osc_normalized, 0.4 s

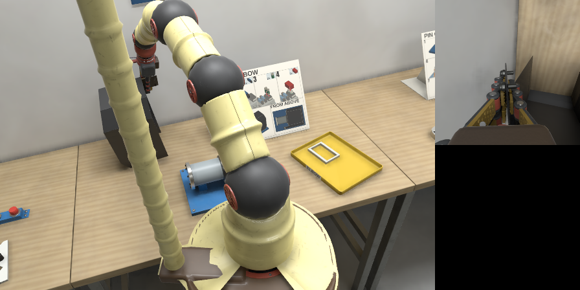R 777 466 239, 30 25 -92, -85 -37 -38, 2. Base. Camera -447 -5 969, 76 13 -64, 9 -99 -9

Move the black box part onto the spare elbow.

[-0.011, -0.005, 0.383, 0.038, 0.031, 0.147, 0.99, 0.000, 0.000, 0.000]
